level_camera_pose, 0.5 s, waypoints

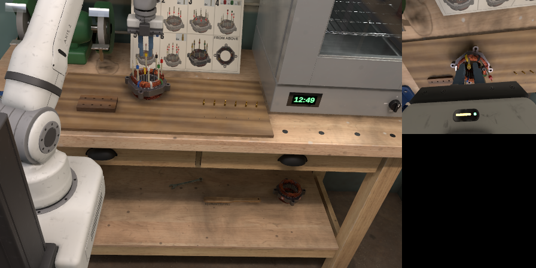R -138 624 1185, 0 100 0, 100 0 3, 18. Base. Camera 767, 5 63 78, 100 -7 0
R465656546500600500600500503018 B500500500

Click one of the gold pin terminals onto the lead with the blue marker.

R467649546500600500600500503015
